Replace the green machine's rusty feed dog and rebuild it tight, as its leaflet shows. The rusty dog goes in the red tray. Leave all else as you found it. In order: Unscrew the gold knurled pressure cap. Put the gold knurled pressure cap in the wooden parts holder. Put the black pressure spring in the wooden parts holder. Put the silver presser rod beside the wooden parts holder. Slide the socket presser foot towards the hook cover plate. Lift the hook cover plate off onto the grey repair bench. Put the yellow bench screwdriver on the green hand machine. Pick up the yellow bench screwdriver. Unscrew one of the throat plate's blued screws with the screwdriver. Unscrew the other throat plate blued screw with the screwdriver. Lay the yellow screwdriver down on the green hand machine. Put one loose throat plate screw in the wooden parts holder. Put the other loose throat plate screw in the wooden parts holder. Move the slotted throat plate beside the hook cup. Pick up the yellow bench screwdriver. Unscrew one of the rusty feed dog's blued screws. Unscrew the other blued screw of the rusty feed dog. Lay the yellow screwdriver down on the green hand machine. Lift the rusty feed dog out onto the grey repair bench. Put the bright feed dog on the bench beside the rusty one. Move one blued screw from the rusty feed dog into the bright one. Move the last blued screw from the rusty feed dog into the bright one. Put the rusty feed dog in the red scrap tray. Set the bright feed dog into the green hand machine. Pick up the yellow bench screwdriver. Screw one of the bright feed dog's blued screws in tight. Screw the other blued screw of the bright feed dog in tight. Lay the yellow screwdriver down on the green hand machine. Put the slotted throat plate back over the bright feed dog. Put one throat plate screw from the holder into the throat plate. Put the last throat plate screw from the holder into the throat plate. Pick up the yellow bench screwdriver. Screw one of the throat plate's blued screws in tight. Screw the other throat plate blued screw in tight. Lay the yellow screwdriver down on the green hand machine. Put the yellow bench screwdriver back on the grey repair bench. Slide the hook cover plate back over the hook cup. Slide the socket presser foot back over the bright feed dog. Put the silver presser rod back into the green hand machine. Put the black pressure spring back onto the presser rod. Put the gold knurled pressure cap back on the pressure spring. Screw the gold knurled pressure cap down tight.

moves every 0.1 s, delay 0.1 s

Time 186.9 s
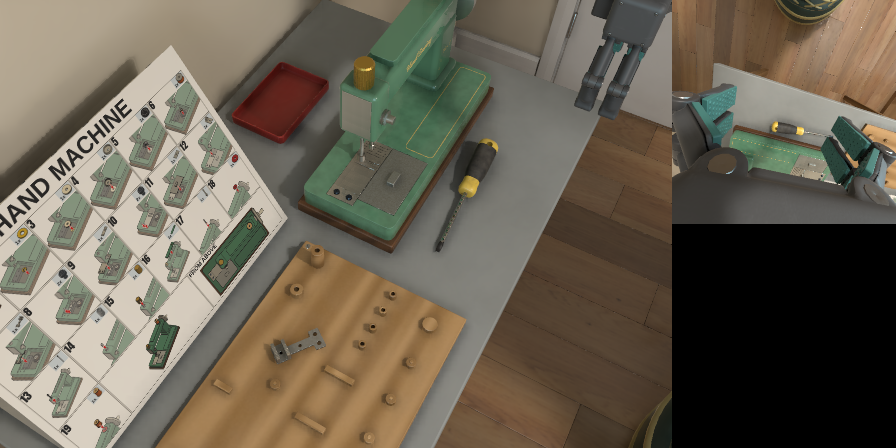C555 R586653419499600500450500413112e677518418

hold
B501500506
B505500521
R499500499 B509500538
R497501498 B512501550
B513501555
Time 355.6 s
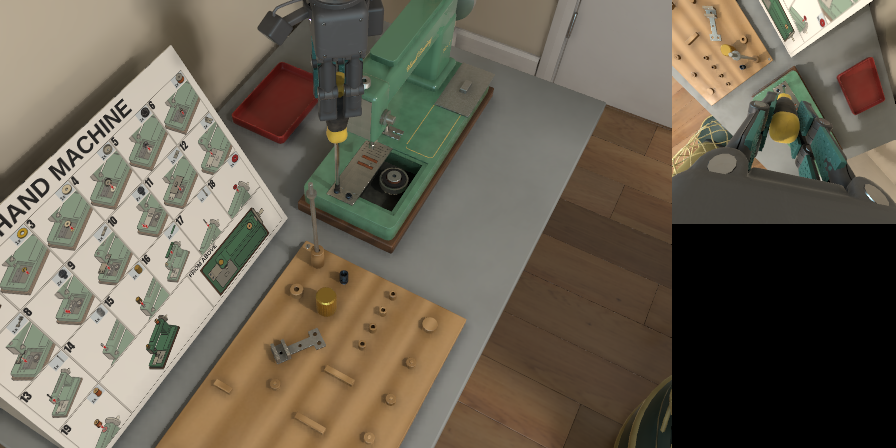C555 R499646406500600501465500594028e607588457

R500500499499450500500
R500500499499450500500
R500500499499449500500
R500500499499449500500
R500500499499449500500
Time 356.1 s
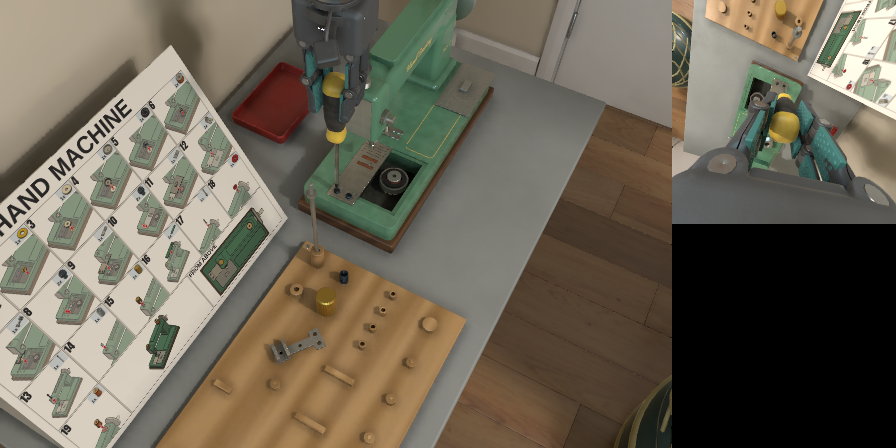C555 R498646406500600501403499523028e606593458

R500500499499449499500
R501499499499454499500
R501497499499475499500
R501494500500500499500
R501493500500525499500
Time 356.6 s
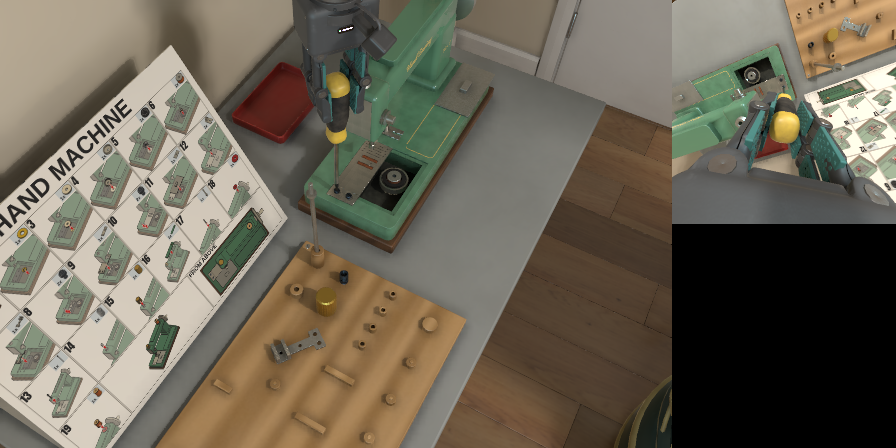C555 R498645406500600500406500466028e606595459

R501495500500543499500
R500498500500550500500
R500500500500550500500
R501500499500550500500
R501499499500550500500
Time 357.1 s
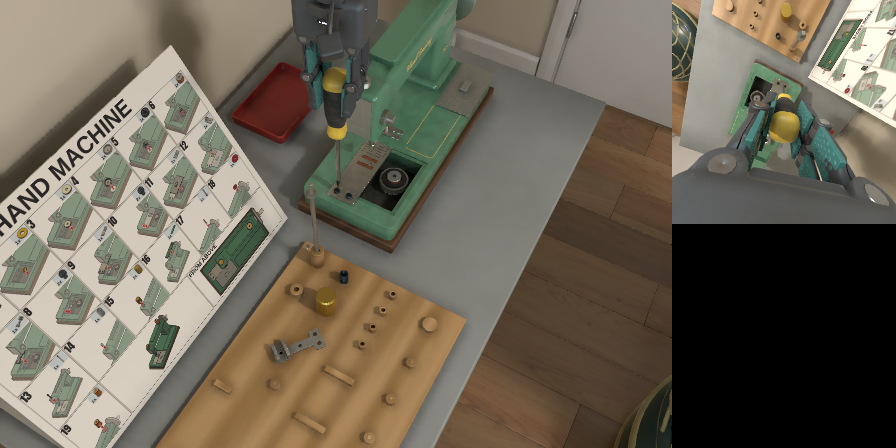C555 R499644406500600500415500553028e607591457

R501499499500550500500
R500500499500551499500
R500499499500551499500
R500499499500550500500
R501499500500550500500
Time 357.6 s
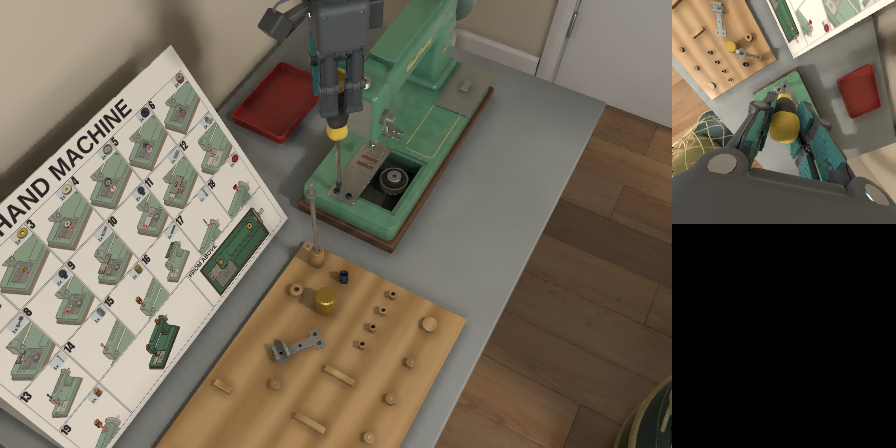C555 R499644406500600500496500600028e608586455

R501499500500551500500
R500499499500550500500
R500500499500550499500
R500499499500547499500
R500499499500540500500
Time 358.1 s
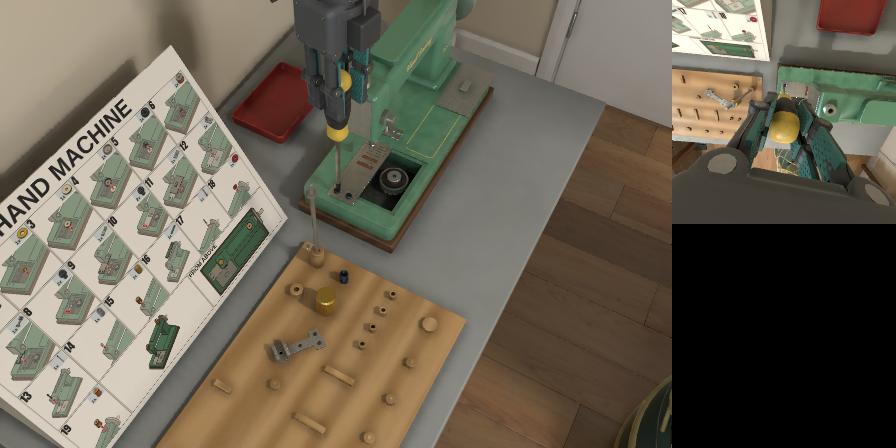C555 R499644405500600499579500561028e609580453

R500499499500530500500
R500499500500519500500
R500500500500510500500
R501500500500504500500
hold
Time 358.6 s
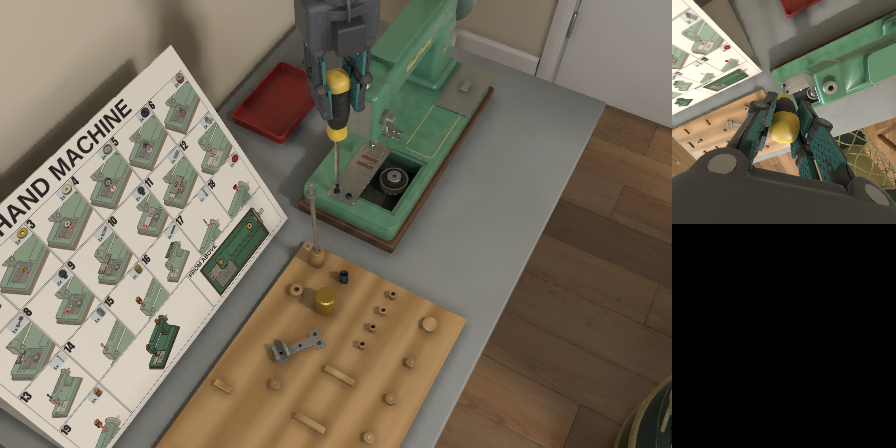C555 R499644405500600499595500531028e610578452

hold
R500499499
R500500500500501500500
R499501501500503500500
R499502502500504500500
R500503501
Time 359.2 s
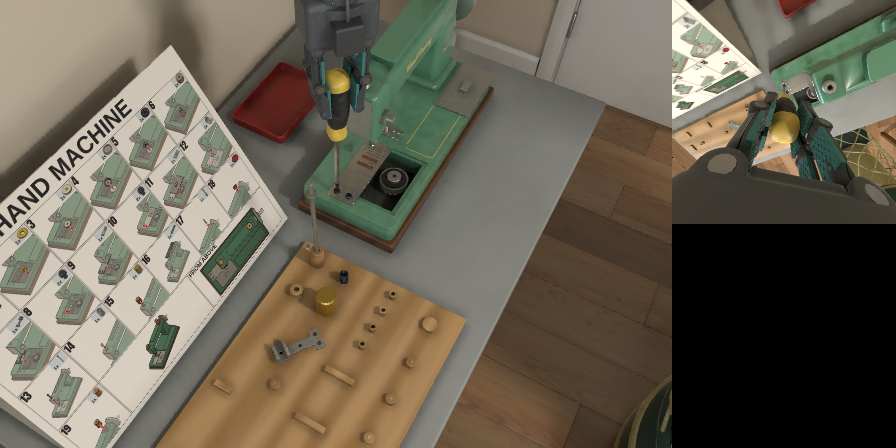C555 R499645406500600499596500528028e610578452

R500502500500497500500
R500501500500488500500
R500502500500476500500
R500502500500461500500
R500502500500451501500e496517509
